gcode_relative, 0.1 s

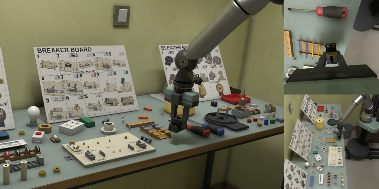R 525 -92 72, 0 0 -100, -83 56 -1, 33. Camera 601 1122 500, 5 -96 -27, -99 -7 9

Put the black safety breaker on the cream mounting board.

G91 G1 X4.5 Y2.7 Z2.6 A0.0 B0.0 C3.5 S22.6
